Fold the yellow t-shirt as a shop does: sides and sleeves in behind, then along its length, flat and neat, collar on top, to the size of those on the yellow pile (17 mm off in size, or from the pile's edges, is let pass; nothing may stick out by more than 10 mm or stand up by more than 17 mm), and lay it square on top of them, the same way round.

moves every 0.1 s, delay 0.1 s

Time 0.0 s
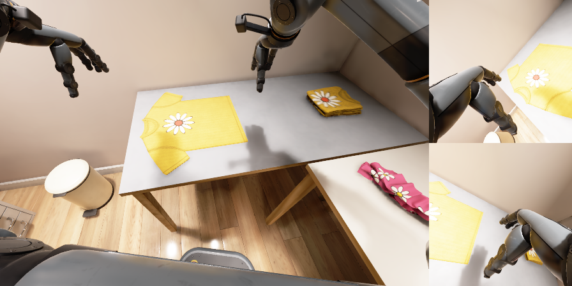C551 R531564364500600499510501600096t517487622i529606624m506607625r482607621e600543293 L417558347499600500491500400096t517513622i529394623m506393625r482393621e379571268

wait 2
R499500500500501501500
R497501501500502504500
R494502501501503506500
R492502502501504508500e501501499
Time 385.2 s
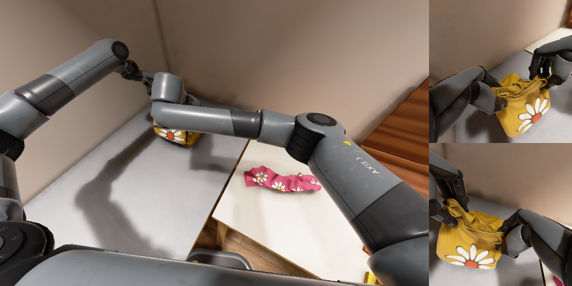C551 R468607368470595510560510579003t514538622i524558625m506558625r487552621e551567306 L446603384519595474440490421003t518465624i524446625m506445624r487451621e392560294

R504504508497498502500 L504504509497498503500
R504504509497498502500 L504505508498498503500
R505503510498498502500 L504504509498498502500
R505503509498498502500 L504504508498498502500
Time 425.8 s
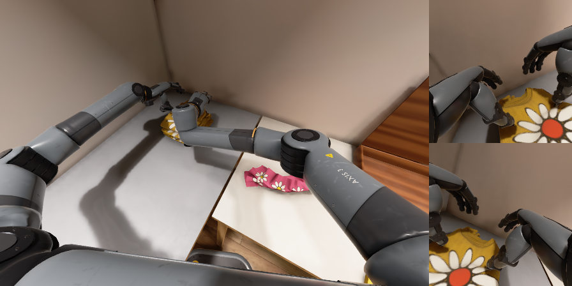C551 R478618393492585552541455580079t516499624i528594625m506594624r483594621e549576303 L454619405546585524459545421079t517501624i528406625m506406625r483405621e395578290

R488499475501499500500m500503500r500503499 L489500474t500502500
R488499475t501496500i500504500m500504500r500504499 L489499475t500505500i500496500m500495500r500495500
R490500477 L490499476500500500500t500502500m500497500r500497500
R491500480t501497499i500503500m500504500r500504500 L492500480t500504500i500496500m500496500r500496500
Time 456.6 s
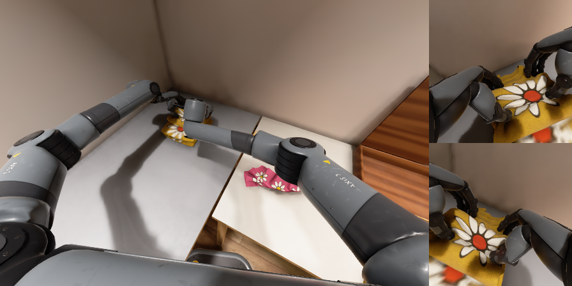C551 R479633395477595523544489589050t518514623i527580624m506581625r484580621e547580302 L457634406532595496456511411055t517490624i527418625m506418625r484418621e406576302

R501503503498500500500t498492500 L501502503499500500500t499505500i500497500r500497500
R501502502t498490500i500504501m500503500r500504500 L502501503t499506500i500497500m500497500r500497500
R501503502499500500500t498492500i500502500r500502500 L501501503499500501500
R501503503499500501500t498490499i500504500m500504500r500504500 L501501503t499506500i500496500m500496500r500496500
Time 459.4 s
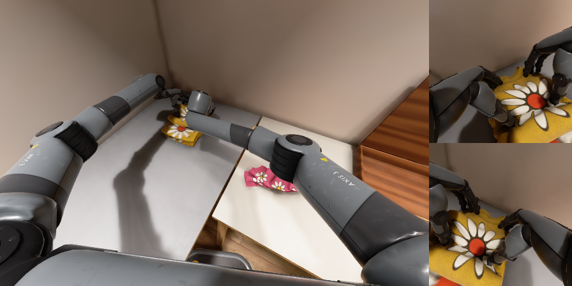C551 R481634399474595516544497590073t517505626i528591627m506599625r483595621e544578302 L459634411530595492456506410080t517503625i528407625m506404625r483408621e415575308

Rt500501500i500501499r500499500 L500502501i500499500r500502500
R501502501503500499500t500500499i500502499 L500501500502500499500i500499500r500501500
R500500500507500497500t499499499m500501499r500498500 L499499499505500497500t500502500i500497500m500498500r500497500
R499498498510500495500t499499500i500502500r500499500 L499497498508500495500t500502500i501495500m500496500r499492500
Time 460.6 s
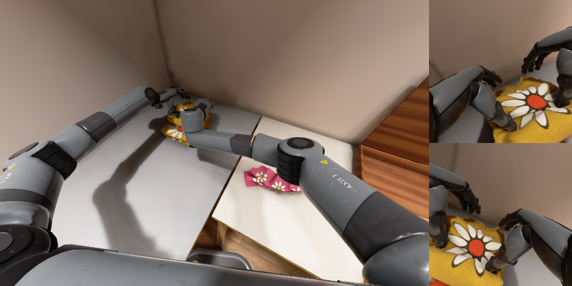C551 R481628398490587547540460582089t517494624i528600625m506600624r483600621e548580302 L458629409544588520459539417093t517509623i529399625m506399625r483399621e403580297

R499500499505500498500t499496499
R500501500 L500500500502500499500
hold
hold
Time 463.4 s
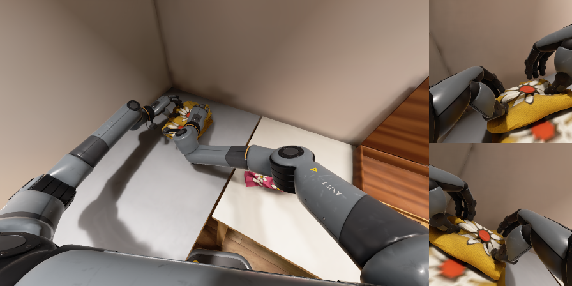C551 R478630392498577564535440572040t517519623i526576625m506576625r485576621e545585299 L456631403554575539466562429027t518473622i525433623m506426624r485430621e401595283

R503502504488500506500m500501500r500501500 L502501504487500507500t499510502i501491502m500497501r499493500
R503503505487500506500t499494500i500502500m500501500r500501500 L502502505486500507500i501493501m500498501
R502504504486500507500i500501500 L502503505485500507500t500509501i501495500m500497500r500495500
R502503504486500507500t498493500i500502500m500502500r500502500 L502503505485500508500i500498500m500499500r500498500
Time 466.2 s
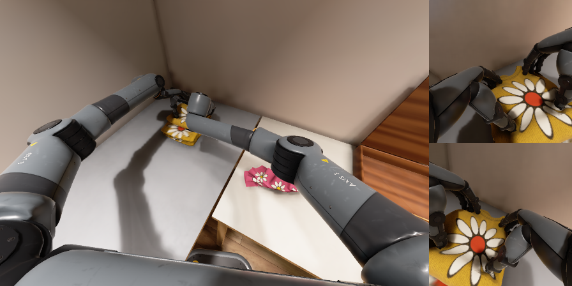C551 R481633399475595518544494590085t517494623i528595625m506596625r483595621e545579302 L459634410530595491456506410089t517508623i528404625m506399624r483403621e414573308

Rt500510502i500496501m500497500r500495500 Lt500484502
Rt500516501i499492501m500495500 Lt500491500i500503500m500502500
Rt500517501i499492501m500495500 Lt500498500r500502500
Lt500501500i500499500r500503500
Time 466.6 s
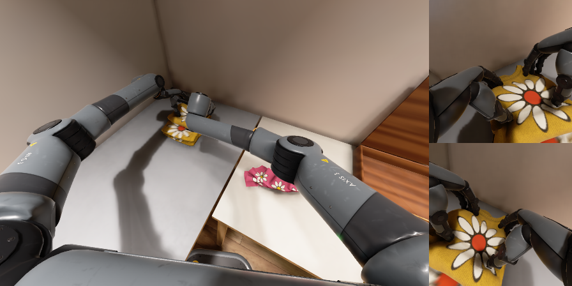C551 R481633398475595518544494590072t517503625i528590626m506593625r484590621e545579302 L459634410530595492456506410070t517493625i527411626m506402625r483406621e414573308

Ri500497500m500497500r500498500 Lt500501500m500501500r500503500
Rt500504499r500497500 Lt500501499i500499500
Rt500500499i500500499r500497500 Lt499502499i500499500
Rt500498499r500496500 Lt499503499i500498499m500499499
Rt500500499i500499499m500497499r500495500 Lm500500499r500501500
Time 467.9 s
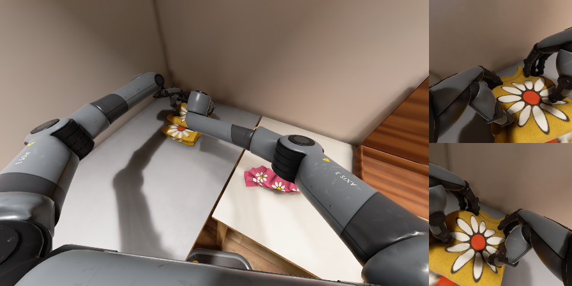C551 R481631399475595519544494590064t517507623i527587625m506587624r484583621e545579302 L459632410530595492456506410075t517498624i528409625m506403624r484411621e414573307

R500484500501500499500t500492500 L500484499t500504499i500496500m500502500r499494500
R500485500502500499500 L500486499501500499500t500506499i501493500m500499500r499492500
R500488500r500502499 L501488500502500499500t500506500r499492500
R500490500502500499500t500499500i500501500m500501500 L500491500
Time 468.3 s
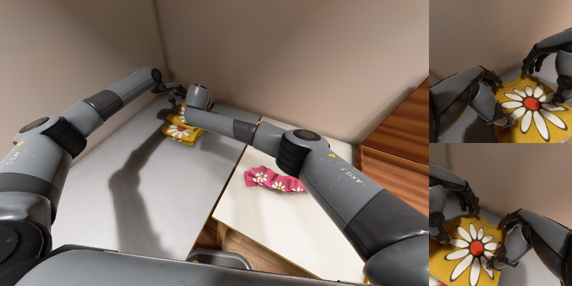C551 R481625399476595520544492589081t517498623i528595625m506595624r483596621e548576303 L459625410531595493456508411081t517502623i528404625m506403624r483405621e411571307

R500492498502500499500 L499492498502500499500
R498493496503500498500 L498492496504500498500
R496493492505500498500 L496493492505500498500t500499500
R493493488507500497500 L493494487506500497500e477498484
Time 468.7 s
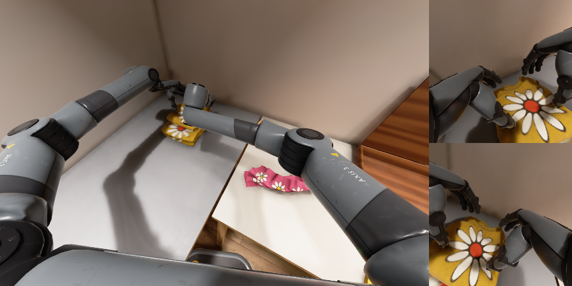C551 R480621398478595524544487589082t517497623i528596625m506596624r483596621e549575304 L458622409533594498456513411086t516505624i528402625m506402624r483402621e407570304

R493494485507500496500 L491493484507500496500i500501500m500501500r500501500
R492493482508500496500 L491494482508500496500
R491494481509500496500 L491494481509500495500t500499500i500502500
R491495482509500495500 L491495482509500495500i500501500
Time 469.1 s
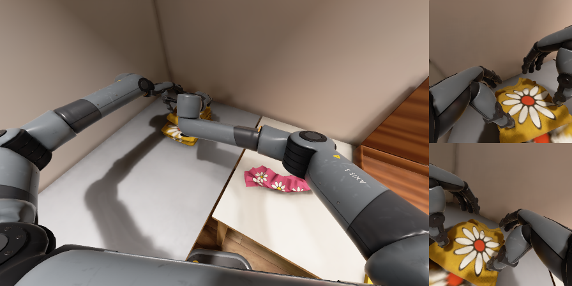C551 R478618391483592535543475587082t517497623i528596625m506596624r483596621e552577303 L455619402538592509457525413084t517504624i528403625m506403624r483403621e397570296

R491496484508500495500e499500500 L491497483508500495500i500501500m500501500r500501500
R491499484508500496500e498500500 L492499483508500496500
R492500484508500496500t500503500i500498500m500499500r500499500 L492500484508500496500i500501500r500502500
R492502483508500496500t500507501i500496501m500498500 L492502483508500496500t500495501i500504501m500502501
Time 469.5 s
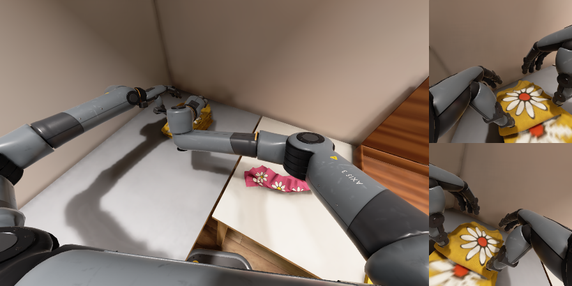C551 R474617384489588547541461582082t517497623i528596625m506596624r483596621e552578303 L451617395543588521460539417082t517503624i528405625m506404624r483404621e388570286

R492504483509500496500t500501500i500499500m500499500r500498500 L492504483508501495500t500497500i500502500m500503500r500502500
R492505484508500495500t500505500i500497500m500498500 L493506484508501495500t500497500i500502500m500502500
R492506486508500495500t500499500i500500499m500498500r500498500 L494507486508500496500t500502500i500499500r500502500
R494507489507500496500t500502500i500499500 L495506488507500496500t500501500i500500499m500501500
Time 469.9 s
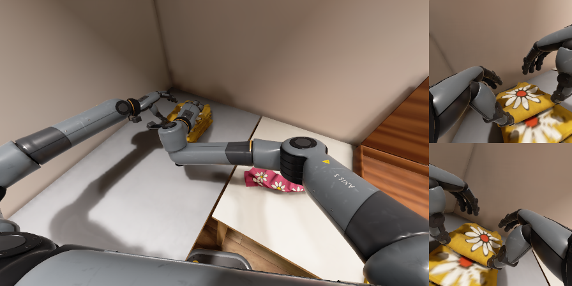C551 R471618378495582558538448577074t517502624i528592625m506594624r483594621e549580302 L448619389549581531462552423076t517499624i528408625m506406624r483406621e383573276

R496507492506500497500t500499500m500498500r500498500 L496506491506500496500t500496500i500503500m500502500r500502500
R497506493506500498500i500499500 L498506494506500497500t500498499i500501500
R498505495505500498500t500501500 L498506496505501498500t500498499i500501500
R498505497505500497500t500505500i500496500m500499500 L498506496504501498500t500499500i500502500m500502500
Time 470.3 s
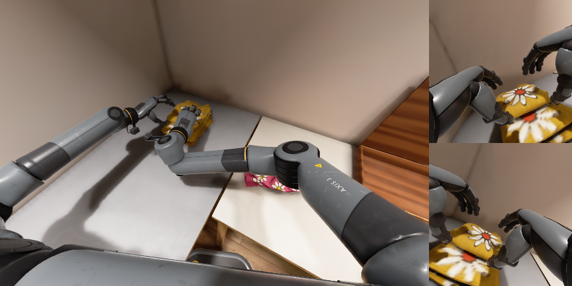C551 R469621374498576566535439571073t517502624i528592625m506592624r483592621e547583300 L447621385553576539465561429073t517498624i528409625m506408624r483408621e384582269

R499505498t500500499i500499500 L499505497503500498500t500501500i500501500m500501500
R500502499502500499500t500499500 Lt500501500
Rt500497500 Lt500501500i500499500
Ri500501500
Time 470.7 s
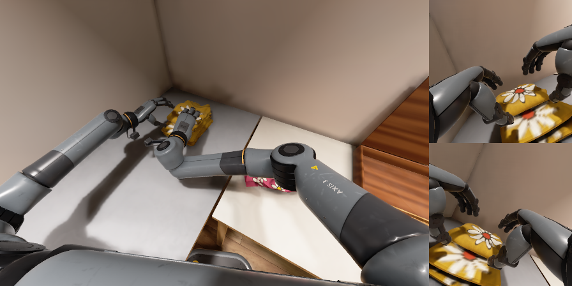C551 R469622374500573569534435568071t517503623i528590625m506591624r483592621e545584300 L446623384554573541466564431072t517498624i528410625m506409624r483408621e386589266

L500500500
R500501500i500501500m500501500 L501502502e500498503
R501502501501500500500 L503507505498500501500
R502503502501500499500t500499500i500501500r500501500 L505510508497500502500i500499500m500499500
R502503502502500499500i500501500 L505510510497500502500
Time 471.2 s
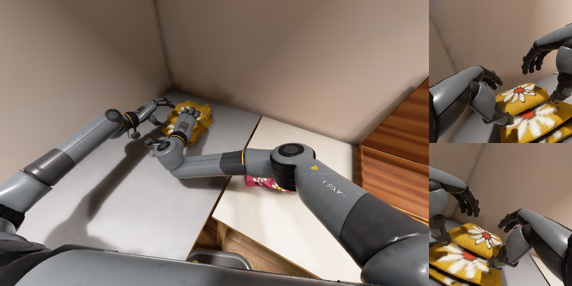C551 R469622374500572569534435568073t517502624i528591625m506592624r483592621e545584300 L447624386554574540466563430073t517498624i528409625m506409624r483408621e386588268

R502503502t500499500i500501500m500501500 L505509509497500501500
R502503502502500499500i500501500 L504508508498500501500
R501503502502500499500t500499500i500501500m500501500e498498501 L503506507498500501500t500501500m500499500
R500503502502500499500 L504504507
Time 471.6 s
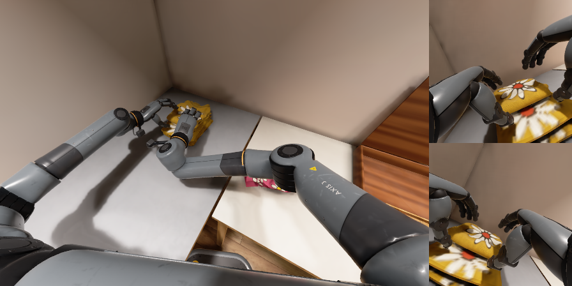C551 R470624375501570571533433566075t517501624i528592625m506593624r483593621e545584299 L449628389553576537464560428073t517498624i528408625m506408624r483408621e388588272

R501502502t500499500i500501500m500501500r500501500 L503503507i500499500r500499500
R501501502501500499500 L504501506
R501502501502500499500t500499500i500501500m500501500 L503500505t500501500i500499500m500499500
R501502501 L503500505i500499500
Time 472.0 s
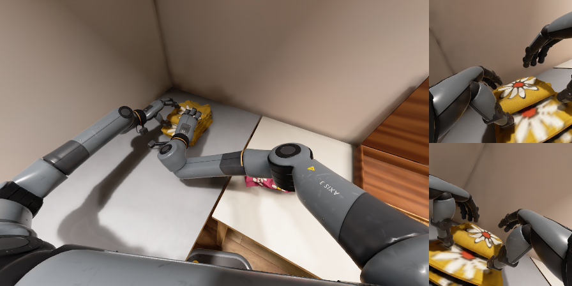C551 R470625376502569573532431565077t516500624i528593625m506593624r483593621e544584299 L450630392552577536464558427075t517499624i528408625m506407624r483407621e390588276

R501502502501500499500i500501500m500501500r500501500 L503500505i500499500m500499500r500499500
R501501502502500499500 L502500505i500499500m500499500
R501501501t500499500i500501500 L502499504t500501500i500498500m500498500r500498500
R501501501501500500500 L502497503501499500500t500502500
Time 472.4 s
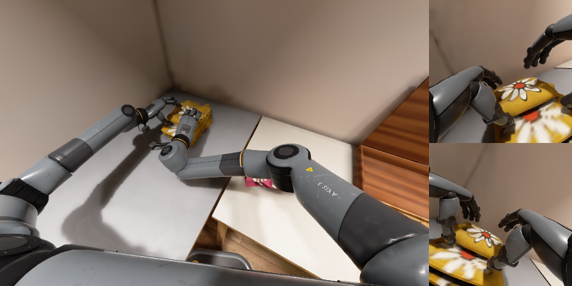C551 R470625377503567574531429563078t516499624i528594625m506594624r483594621e543584299 L451630394552577536464558427077t517500624i528407625m506407624r483406621e392589278

R501500501501500499500m500501500r500501500 L502495503503499499500t500503500i500498500m500498500r500498500
R501500500502500499500 L501494502505500497500t500502500
Ri500501500 L501494500506501497500i500498500m500498500r500498500
R500501501501500500500 L500493500506500497500i500499500m500499500
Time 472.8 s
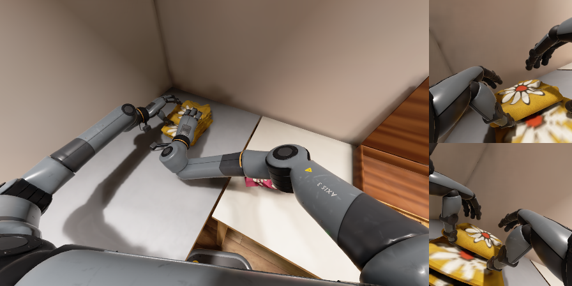C551 R471625377504565576530427561080t516498624i528594625m506595624r483595621e543584299 L452628396554575539466562429082t516503624i528405625m506404624r483405621e393591277

R500501501501500499500r500501500 L500493501505500497500
R500501501501500499500 L500494501505500498500
R501500501501500500500t501499500m500501500 L501494500504500498500
R501500500502500500500 L501494500504500498500
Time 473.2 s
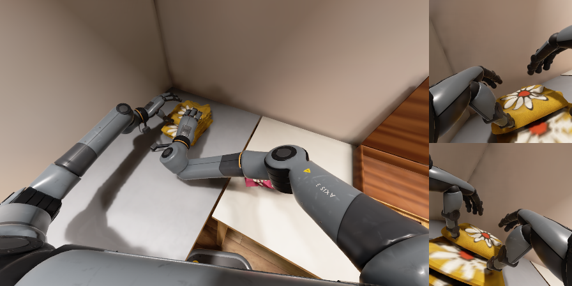C551 R471626378504564577530426560081t516498624i528595625m506595624r483596621e542585298 L452625396556569545468569435083t516503624i528404625m506404624r483403621e396596275

R501500500i500501500 L500495500504500498500
R500500500501500499500 L500495501503500498500
R500500501501500499500 L500494501503500498500
L501494500503500498500
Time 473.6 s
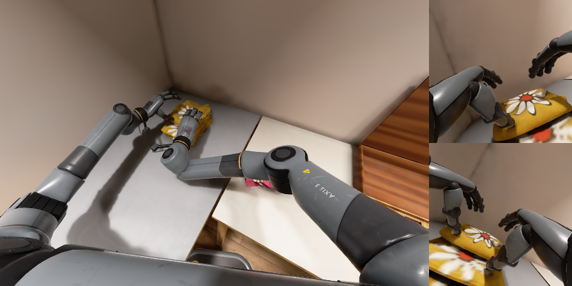C551 R471626378505562578529424559082t517497624i528596625m506596624r483596621e542585298 L452622397558565549470573439083t516503624i528404625m506404624r483403621e398599274

R501500500501500499500m500501500r500501500 L500494500503500499500
L501494500503500499500
R500500500501500500500 L501495500503500499500e502501500
L500498500501500499500
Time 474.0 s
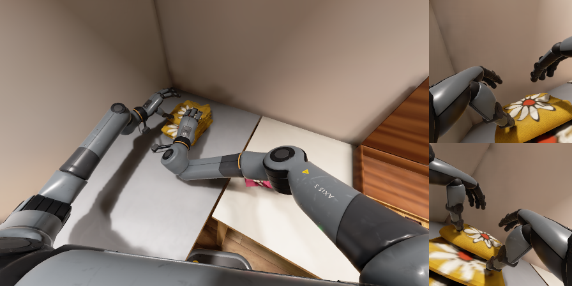C551 R471626378506561579528423557083t517497624i528596625m506597624r483596621e542585298 L453620397559562552471576442083t516503624i528404625m506404624r483403621e400601274

hold
hold
L501500500
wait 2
L501499499
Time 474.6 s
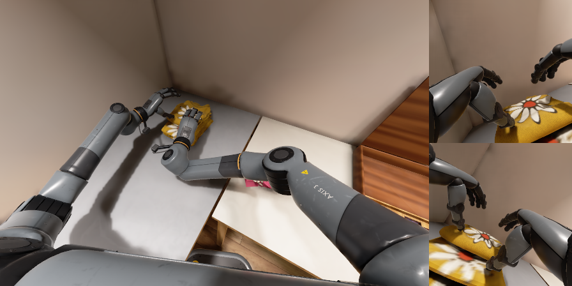C551 R471626378505561579529423557083t517497624i528596625m506597624r483597621e541585298 L453620397560561552472577443083t516503624i528404625m506404624r483403621e400601274

hold
hold
hold
R500501500499500500500t500501500i500499500m500499500r500499500 L498501497498500501500t500498500i500501500m500501500r500501500
R501501500497500501500t500502500i500498500m500497500r500498500 L497502493496500502500t500494501i500503500m500502500r500503500
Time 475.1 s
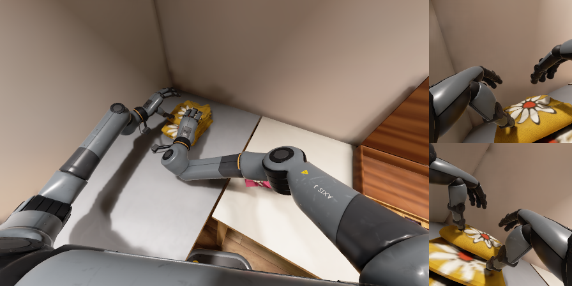C551 R471626378505561579529423557083t517497624i528596625m506597624r483597621e541585298 L453619397560561552472577443083t516503624i528404625m506404624r483403621e400601273

R501501500496500502500t500505500m500499500 L496502492495500503500t500499500i500501500m500501500
R500501500497500502500t500502500m500498500r500497500 L497502492494500503500t500495500i500503500m500502500r500504500
R500502500497500502500t500503500i500498500 L497502494494500503500t500500499m500502500
R500502500496500502500t500507500i500495500m500496500r500497500 L497503495493500503500t501500500i500501500m500501500r500505500
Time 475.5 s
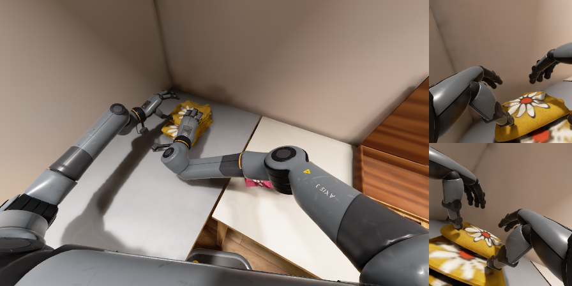C551 R471627378504564576530426560077t517501624i528594625m506595624r483595621e542585298 L451621394558566548469572437078t517500624i528406625m506405624r483406621e394596272

R500502501496500502500t500501500i500500499m500499500 L498503495493500504500t500494500i500504500m500504500
R500502500496500502500t500505500i500498500m500498500r500497500 L498504495493500504500t500495500i500505500m500505500r500504500
R501502500496500502500t500499500i500498500m500497500 L498506496494500503500t500496500m500505500
R501501501496500502500t500501500i500496500r500497500 L498507497494500503500t500499500i500501500m500501500r500503500
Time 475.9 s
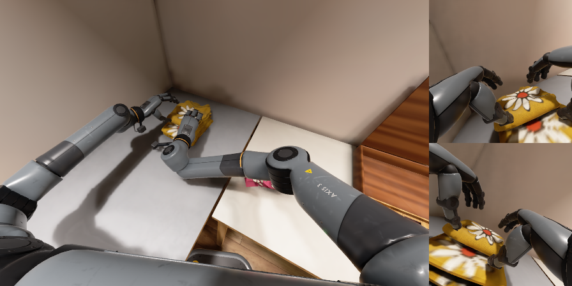C551 R471628378502569572532431565071t517505624i528592624m506592624r483591621e543585298 L450622391554574541466563430069t517495624i527410625m506409624r484411621e388587273

R501502501496500502500t500502500m500499500 L499508497494500503500t500493500i500504500m500502500
R500502500495500502500t500507500i500496500m500499500r500497500 L498508497495500503500t500497500m500504500r500503500
R500502500495500503500t499500500i500498500 L499508498495500503500t500497500i500502500m500502500
R500502500495500503500t500504500i500495500m500497500r500497500 L500507499495500502500i500502500m500502500r500502500
